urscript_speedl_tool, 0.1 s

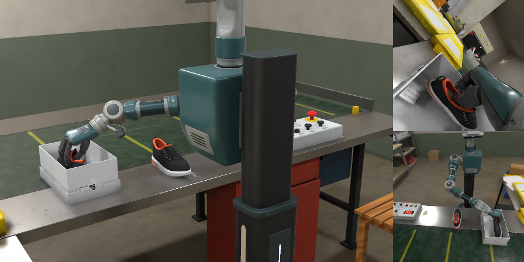R -429 600 1532, -41 91 1, -74 -33 -59, 0, tips 16 38 124, 21 54 125, 4 52 125, -12 49 121, -28 51 110. Camera 696, 0 31 95, 100 1 0

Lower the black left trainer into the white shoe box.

speedl(in_tool([0.008, -0.008, 0.021, 0.00, 0.00, 0.00]), a=5)
rq_move(255)
set_thumb([0.000, 0.000, 0.000])
set_index([0.000, 0.000, 0.000])
set_middle([0.000, 0.000, 0.000])
set_ring([0.000, 0.000, 0.000])
set_little([0.000, 0.000, 0.000])
